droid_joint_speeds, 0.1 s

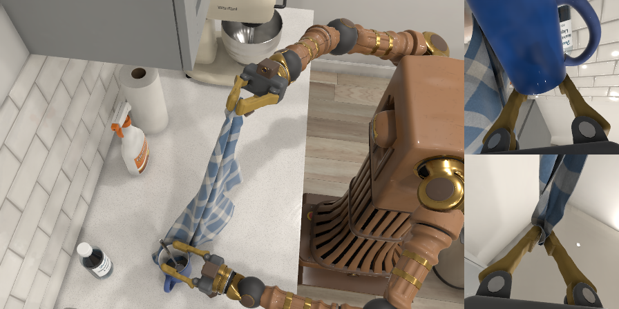R joints 113 -13 107 47 43 0 -125, 538 275 538, 38 84 38, -91 42 -1, 2. L joints 56 66 120 80 -141 8 38, 670 440 108, 96 -27 1, 27 96 0, 46. Torso joints 359. Camera 487 723 1118, 7 -51 -86, -99 -14 0

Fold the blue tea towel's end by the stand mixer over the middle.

[-0.07, -0.02, 0.18, -0.02, -0.07, -0.01, -0.11, 0.95, 0.08, 0.02, -0.12, -0.01, 0.00, 0.00, 0.06, 0.54, 0.000]
